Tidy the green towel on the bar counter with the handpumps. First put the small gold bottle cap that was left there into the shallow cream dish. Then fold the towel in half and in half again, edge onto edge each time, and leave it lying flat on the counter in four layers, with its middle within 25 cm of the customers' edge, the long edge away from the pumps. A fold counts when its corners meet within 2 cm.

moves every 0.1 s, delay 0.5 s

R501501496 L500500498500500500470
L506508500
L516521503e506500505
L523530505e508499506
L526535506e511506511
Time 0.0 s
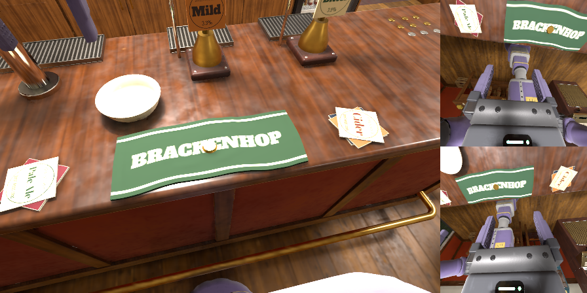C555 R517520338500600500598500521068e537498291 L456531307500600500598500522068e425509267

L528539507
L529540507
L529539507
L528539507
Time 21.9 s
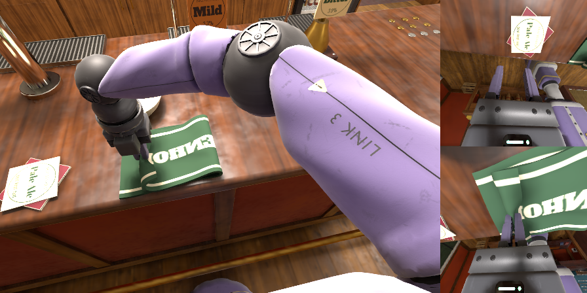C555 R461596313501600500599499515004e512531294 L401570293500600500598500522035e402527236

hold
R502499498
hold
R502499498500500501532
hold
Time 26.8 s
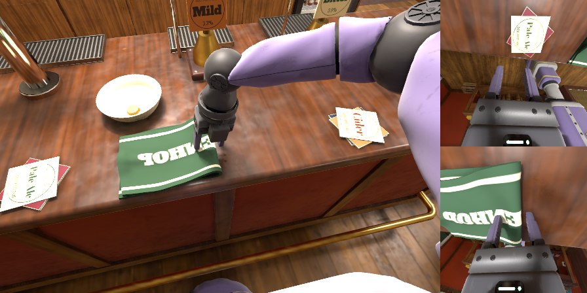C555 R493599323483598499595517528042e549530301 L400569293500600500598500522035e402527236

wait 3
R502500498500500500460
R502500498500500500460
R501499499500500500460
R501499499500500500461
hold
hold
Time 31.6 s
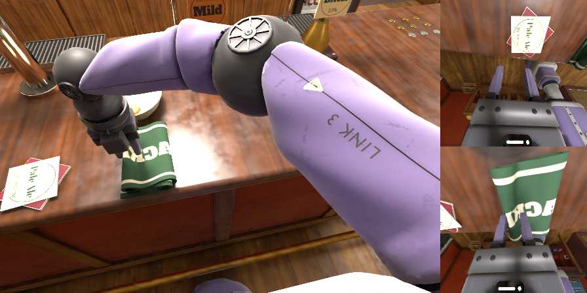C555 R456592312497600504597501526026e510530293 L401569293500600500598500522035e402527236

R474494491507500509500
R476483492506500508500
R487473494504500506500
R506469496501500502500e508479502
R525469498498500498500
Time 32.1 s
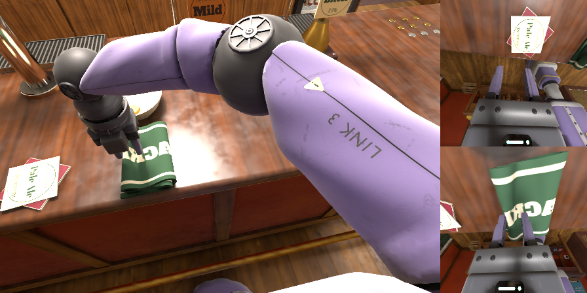C555 R453592312494600507597504526026e509530292 L401569293500600500598500522035e402527236

R537474498496500496500
R542480498495500495500
R543482498494500494500
R543483497494500493500
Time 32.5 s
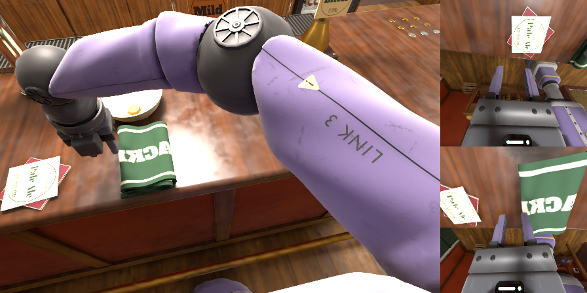C555 R447584310486598513596510526026e509523292 L401569293500600500598500522035e403527236

R538485497495500494500e523488502
R530488498496500495500e518491500
R518493498
hold
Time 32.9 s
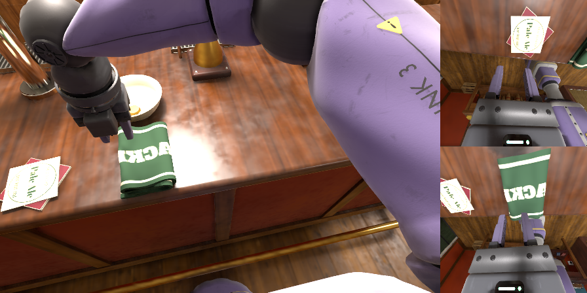C555 R464572309493600506596505526026e522515296 L401570293500600500598500522035e402527236

hold
hold
R502499499
hold
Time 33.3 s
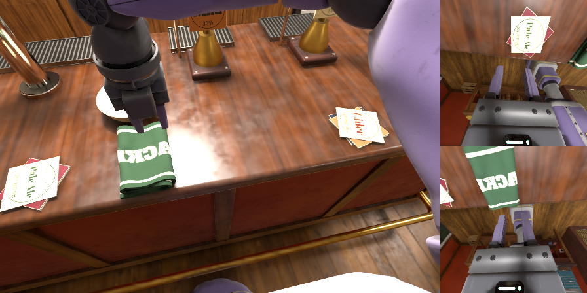C555 R476567309499600501597500526026e531511297 L400569293500600500598500522035e402527236

hold
hold
hold
hold
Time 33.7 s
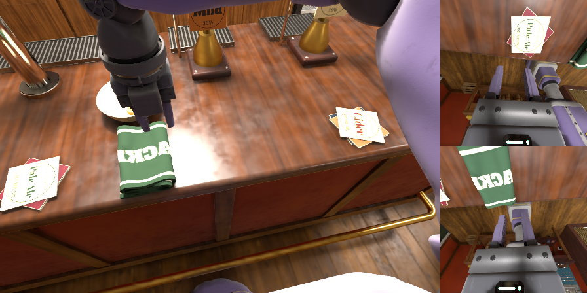C555 R476567309500600501597500526026e531511297 L401569293500600500598500522035e402527236

hold
hold
hold
hold
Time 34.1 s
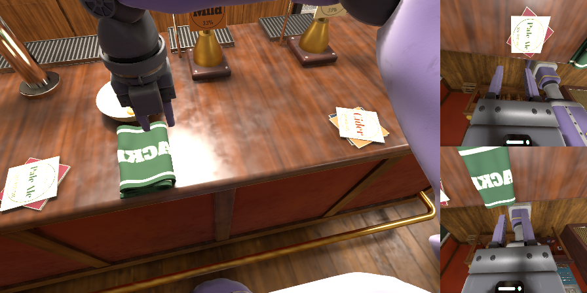C555 R476567309500600501597500526026e531511297 L401569293500600500598500522035e402527236

hold
hold
hold
hold
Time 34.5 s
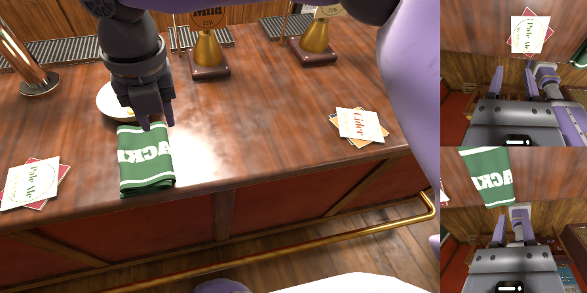C555 R476567309500600501597500526026e531511297 L401569293500600500598500522035e402527236

done
